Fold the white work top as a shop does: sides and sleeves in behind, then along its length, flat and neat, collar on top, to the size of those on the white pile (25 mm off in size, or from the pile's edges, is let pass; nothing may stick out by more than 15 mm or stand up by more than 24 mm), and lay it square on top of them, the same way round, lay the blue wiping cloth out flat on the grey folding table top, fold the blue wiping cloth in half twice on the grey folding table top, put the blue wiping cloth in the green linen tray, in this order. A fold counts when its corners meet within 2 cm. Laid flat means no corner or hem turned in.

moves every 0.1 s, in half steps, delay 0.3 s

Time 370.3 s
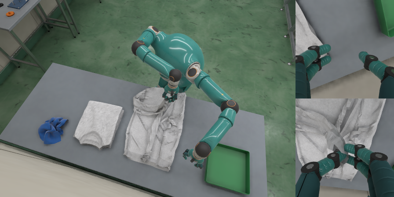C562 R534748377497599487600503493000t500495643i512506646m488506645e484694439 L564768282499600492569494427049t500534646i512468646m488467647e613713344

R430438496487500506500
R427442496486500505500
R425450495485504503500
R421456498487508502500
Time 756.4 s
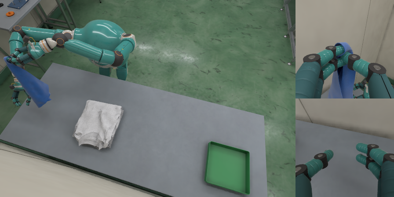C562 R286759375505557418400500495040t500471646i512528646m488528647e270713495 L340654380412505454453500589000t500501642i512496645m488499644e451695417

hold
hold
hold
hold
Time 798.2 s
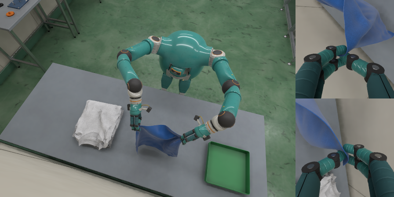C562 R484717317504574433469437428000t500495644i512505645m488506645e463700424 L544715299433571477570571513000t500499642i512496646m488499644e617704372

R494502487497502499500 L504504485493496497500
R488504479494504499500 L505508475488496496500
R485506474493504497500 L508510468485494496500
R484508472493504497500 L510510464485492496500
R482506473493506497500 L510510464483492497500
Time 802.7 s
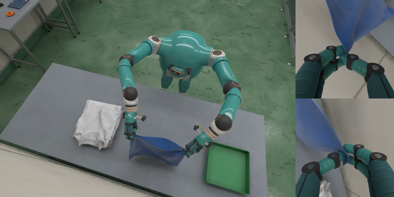C562 R478720306502567426462432438000t500495644i512505645m488506645e466704420 L549720285442567454574567503000t500499642i512496646m488499644e619707371

R512530547505502497500 L519532545500508493500
R510532544506500498500 L517534544502508492500
R512534543506500498500e474498530 L516534542502508492500
R511536541506502498500 L514536542500508493500
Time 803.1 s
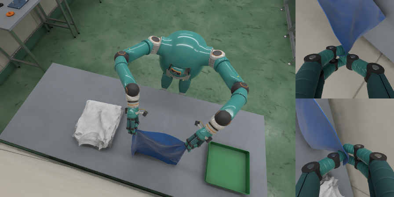C562 R480726316502569428460434436000t500495644i512505645m488506645e458705426 L552725294443570456578563500000t500499642i512496646m488499644e632709371

R511536541506502498500 L514538539499508491500
R510538539506500498500 L514540539500508493500
R511538538508500497500 L514540539500508493500
R511538538508502497500 L513540537500506493500
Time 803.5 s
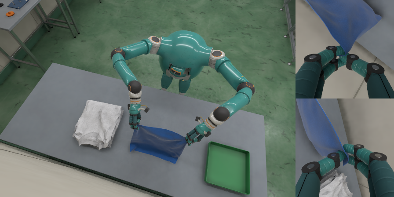C562 R482733325501572430459437434000t500495644i512505645m488506645e452705432 L556733303445573459581558495000t500499642i512496646m488499644e642711372

R512540540506502498500 L511538538500506493500e528500510
R510540539506502498500 L511540538502508492500
R509540538508502497500 L511540538502508492500
R510540537508502497500 L513540537499508491500
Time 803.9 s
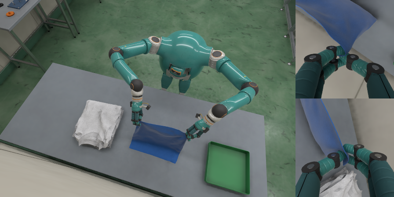C562 R485742333502575434458441432000t500495644i512505645m488506645e448707437 L559742311447576461584554491000t500499642i512496646m488499644e650713374

R512544535508502497500 L513542537499508491500
R512542535508502497500e492502513 L512542535500508493500
R509542535506500498500 L512542535500508493500
R509542535506500498500 L512544533501508490500
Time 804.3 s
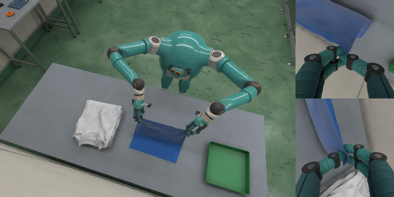C562 R487751342502578437456445430000t500495644i512505645m488506645e444709440 L561751319450579464586548486000t500499642i512496646m488499644e655714376

R510544537508502497500 L511544534501508490500
R512542535508502497500 L511542534500508493500
R511542534508502497500 L512542535500508493500
R509542535508502497500 L512542535499508491500
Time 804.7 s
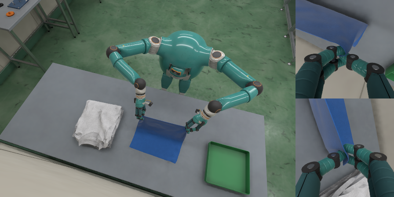C562 R489760350503581441454449427000t500495644i512505645m488506645e442710443 L564760327453582467588543481000t500499642i512497646m488499644e659716377

R509542535508502497500 L512544535499506491500
R509544535508502497500 L512544535500506493500
R511544534506502498500 L512542535500508493500
R511542534506502498500 L511542534501508490500t500491495
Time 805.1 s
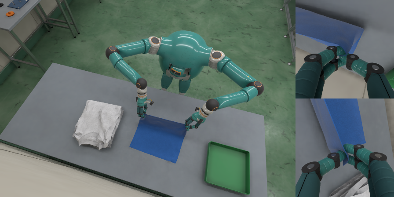C562 R491769357504584446452454426000t500495643i512505645m488506645e441713445 L566769335456584469589538475000t500499642i512497646m488499644e662718379

R511542534508502497500e496506505 L512542533499508491500e504502502
R510542532508502497500 L511544534499508491500
R511542534508502497500 L511544534500508493500
R509544535508502497500 L511546534502508492500
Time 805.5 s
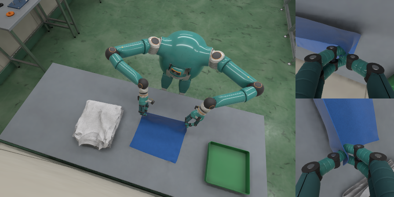C562 R494779365504586450450458424000t500495643i512505645m488506645e439716446 L568779342459587471590532471000t500499642i512497646m488499644e664720379

R509544535506502498500 L512544533499508491500
R509544535506502498500 L512542535499508491500
R510542537508502497500 L512540535500508493500
R511542538 L513540537500506493500
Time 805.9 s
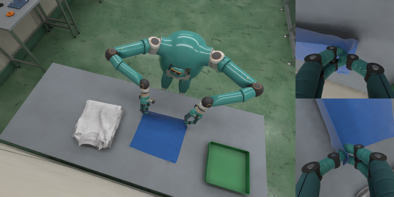C562 R496788372505589454448463423000t500495643i512505645m488506645e439718447 L570788350463589473590527465000t500499642i512497646m488499644e664722379

R511540538506500498500 L511538538500506493500
R508530530 L510530532500506493500
R506520523503502498500 L508522523e500502500
R503512512502502499500 L506512513
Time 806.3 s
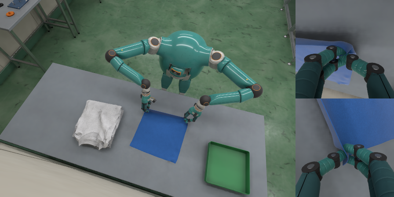C562 R498797380506591458447467422000t500495643i512505645m488506645e438722447 L573797358466590474589522461000t500499642i512496646m488499644e665725379

R501504504
hold
hold
B499500500
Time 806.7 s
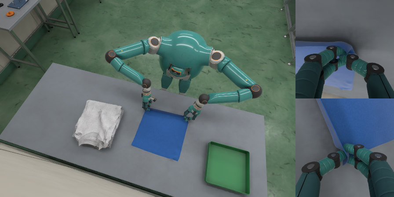C562 R500801384506591460446469422000t500495643i512505645m488506645e437724447 L574801362468591475589520459000t500499642i512496646m488499644e665727379

B491500500
B479500500
B471500500
B474500500
hold
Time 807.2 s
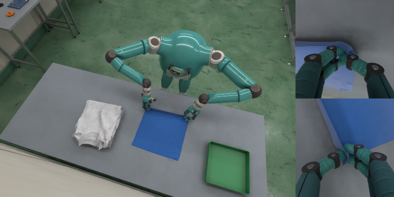C562 R500802386506592460446470421000t500495643i512505645m488506645e438724448 L575801364468591475589520459000t500499642i512496646m488499644e665727380

hold
hold
hold
hold
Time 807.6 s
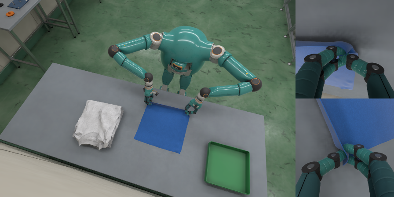C562 R503801396506591459446469422000t500495643i512505645m488506645e441724458 L578800374468591474589520459000t500499642i512496646m488499644e668727390

hold
hold
R499502498 L499500498
R500500500
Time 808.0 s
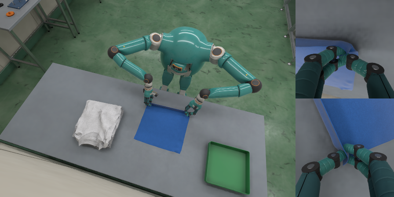C562 R503801395506591460446469422000t500495643i512505645m488506645e440724457 L577801372468591475589520459000t500499642i512496646m488499644e668727389

hold
L502500499
hold
Rt500510495i500492496m500491496 Lt500493496i500509495m500506497
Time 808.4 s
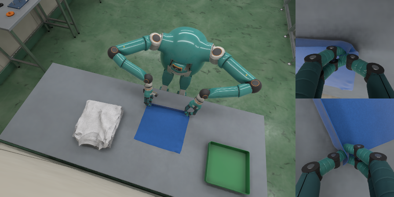C562 R503801394506591460446469422000t500495643i512505645m488506645e440724457 L577801372468591475589520459000t500499642i512496646m488499644e668727389

R498498501t500504498i500497498m500496498 Lt500499500i500505498m500502499
R499498503t500493502i500506501m500505501 L504500499t500513503i500493501m500490502
R499498503i500505501m500504501 L506500501m500491502
R501498504t500488502i500511501m500510501 L505498504t500517503i500490500m500489501
R502498506t500494501i500505501m500504501 L506498506t500511502i500494500m500494501
R500498507t500493500i500508500m500507500 L508498504t500509501i500492500m500492500
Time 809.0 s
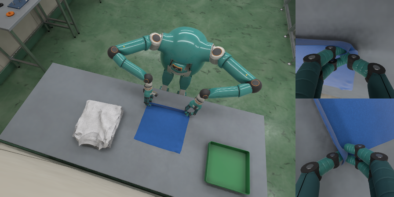C562 R503801395506591460446469422000t500492644i512508646m488508646e440724457 L578801372468591475589520459000t500503643i512493647m488495645e668727389

R499498510t500498500i500501500m500501500 L509498506t500502500i500498500m500497500
R501496512t500495500i500506500m500506500 L510494508t500504500i500494500m500493500
R502494513t500499500i500501500m500501500 L511492509t500501500i500499500m500498500
R502490513t500496500i500505500m500505500 L511490509t500504500i500495500m500495500
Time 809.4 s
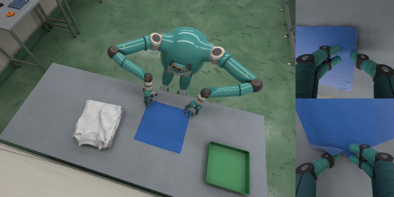C562 R503801396506591460446469422016t500483646i512516647m488516647e440724458 L579801373468591475589520459017t500518646i512484647m488485646e670727390

R503488515t500499500i500501500m500501500 L511490512t500501500i500499500m500499500
R503486515t500496500i500504500m500504500 L511486512t500504500i500496500m500495500
R503486515m500503500 L512486511
R502490511m500503500 L508488509m500497500
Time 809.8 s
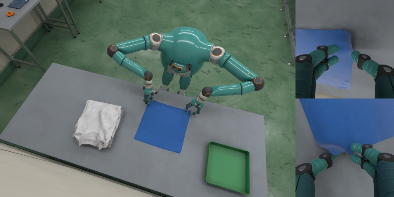C562 R503799399506591460446469422023t500479646i512520647m488519647e439723460 L582799375468591475589520459023t500521646i512480647m488481646e672725392

R502496506
L501500502
hold
hold
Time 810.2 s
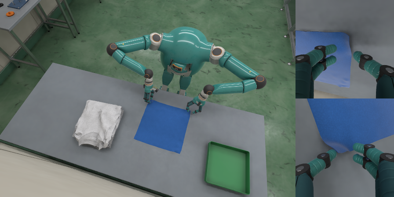C562 R504797402506591460446469422029t500476646i512522647m488522647e439722462 L584796377468591475589520459030t500524646i512478647m488477646e674723394

hold
R495498503503502501500t500499500i500501500m500501500 L498498501499504498500
R493494507504504499500t500497500i500503500m500503500 L498494501499508496500
R492492510506506498500i500503500 L499492503499514491500
R492492510508510497500 L499492503498518489500i500499500
R493492507508520494500 L498494501499518491500
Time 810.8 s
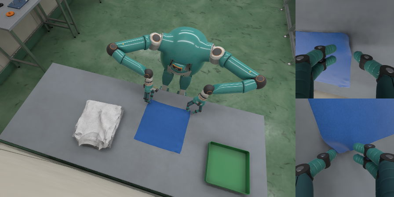C562 R503797402506592461446470422030t500476646i512523647m488523647e439721462 L584796378468591475589519458030t500524646i512477647m488477646e675723394

R496492505507530493500 L500494500497518492500
R501494502506536491500 L500494500497518492500
R503494501506536491500t500499500i500501500 L497494499499518491500t500501500m500499500
R502494499504536492500e505494487 L496496498500516493500e487488495
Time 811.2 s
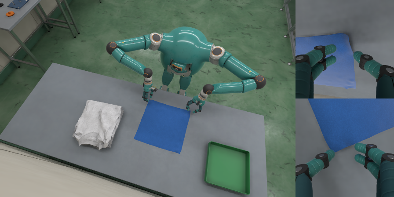C562 R502795404505594465438475425035t500473646i512526647m488526647e438720464 L583795378471593478584513447030t500524646i512477647m488477646e673722393

R502494499504536492500 L497496499500516493500i500499500m500499500
R503494501506536491500 L499496498498518494500
R503496501506536491500 L498496501500518493500
R502494499506536491500 L497494499499516491500
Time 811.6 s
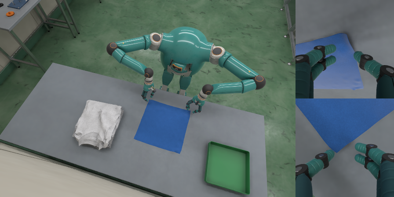C562 R502794405502595468419482444036t500473646i512526647m488526647e439720461 L583794378474595480577508437031t500525646i512477647m488476646e671721392

R502494499506536491500 L497494499497516492500t500501500i500499500m500499500
R502494499506536491500 L499496498497518492500
R503494501504536492500m500501500 L499496498500518493500
R503494501504536492500 L497496499500516493500
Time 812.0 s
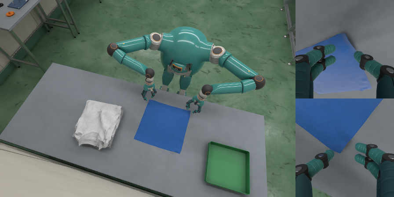C562 R502792405500596472406490467037t500472646i512527647m488526647e440720459 L583793378477596483569504427032t500525646i512476647m488476647e669719391

R502494499506534491500e502492496 L497496499497516492500
R502494499506534491500 L497496499497518492500
R502494499503536491500 L497496499500518493500t500501500i500499500m500499500
R501498502506536491500 L498498501500516493500
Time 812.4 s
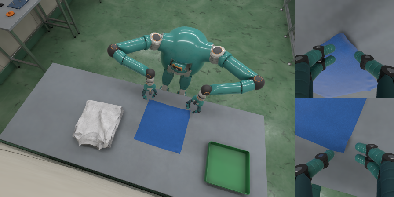C562 R503791405499597476400497493037t500472646i512527647m488526647e441720457 L583792378480597485559499419034t500526646i512475647m488475647e667719390

R502494499506536491500 L497494499497516492500
R503494498504536492500 L497496499500518493500
R502496499503536493500t500499500 L497496499500518493500m500499500
R502498499504536495500 L500496500499518496500
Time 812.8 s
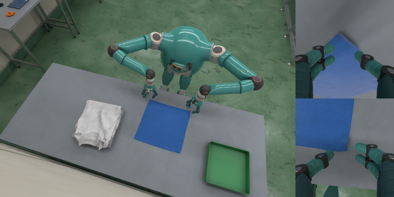C562 R503790405500598480402504520037t500472646i512527647m488527647e441719457 L582791378483598486548495412035t500527646i512474647m488475647e665718389

R502500499504536495500 L498498501499518496500
R503500498502536496500e507496488 L497500499501516494500
R504502499502536496500 L497500499501516494500e494498494
R504500499502536496500 L500500500502518496500
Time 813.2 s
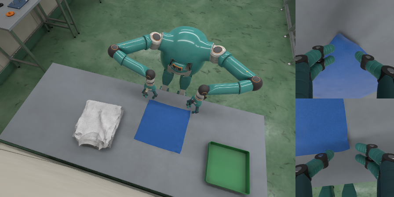C562 R503789405500599483411508546038t500472646i512527647m488527647e442720455 L582790378486598487535493407036t500527646i512474647m488474647e663717388

R502496496502538496500 L499496498501518497500t500501500i500499500
R502500496503538498500e508494487 L497498499499518496500
R503504498503536498500i500501500m500501500 L498500501501518494500
R503500498502536496500 L497500499501518494500
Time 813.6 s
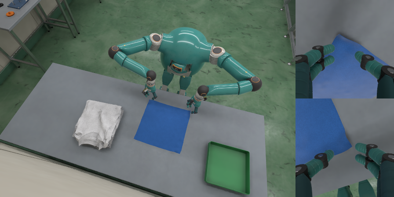C562 R504790405499599485427509568038t500472646i512527647m488527647e443720453 L582790378488599490522493403036t500527646i512474647m488474647e661717387

R503500498502536496500 L497500499501518494500m500499500
R503500498502536496500 L498498501502518496500
R503502498503538498500 L498498501502518496500
R502502499503538498500 L497500499499518496500
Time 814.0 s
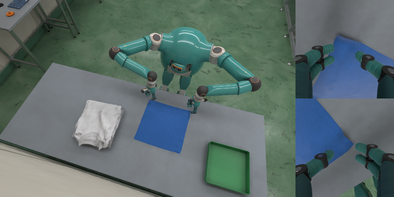C562 R505790404497599488449509586039t500472646i512527647m488527647e444719451 L581790378491599492509493401037t500528646i512473647m488474647e660717386

R502500499502536496500 L497500499499518496500t500501500i500499500
R503500498502536496500 L498500501501516494500
R503500498502536496500 L498500501501516494500
R503502498504536495500e504498495 L498500501502518496500
